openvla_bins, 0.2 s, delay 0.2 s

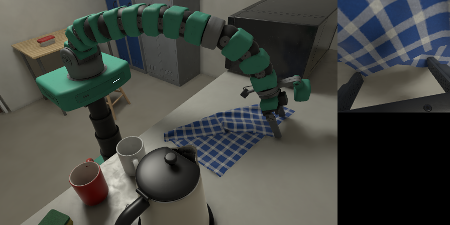R 385 37 751, 47 81 36, 47 -57 67, 108. Camera 1438, -10 -79 -61

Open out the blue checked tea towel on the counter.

123 129 120 126 115 120 210
